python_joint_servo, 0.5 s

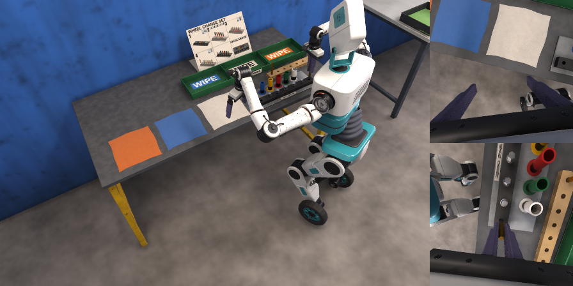R joints 112 55 -91 132 -70 94 10, 312 -198 926, 0 0 -100, 93 -38 0, 13. L joints 120 77 -89 106 -81 107 -149, 414 410 1019, 21 0 -98, 0 -100 0, 128. Torso joints 261. Base. Camera -424 1416 2264, 47 -46 -76, -76 -64 -8
right.servo_j([1.957, 0.968, -1.595, 2.309, -1.213, 1.642, 0.166])
right.gripper.move(0.013)
left.servo_j([2.090, 1.338, -1.545, 1.846, -1.407, 1.865, -2.607])
left.gripper.move(0.128)
torso.move(0.261)
base.move(0.000, 0.000, 0.000)

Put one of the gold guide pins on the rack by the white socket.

right.servo_j([1.943, 0.985, -1.603, 2.323, -1.233, 1.635, 0.160])
right.gripper.move(0.000)
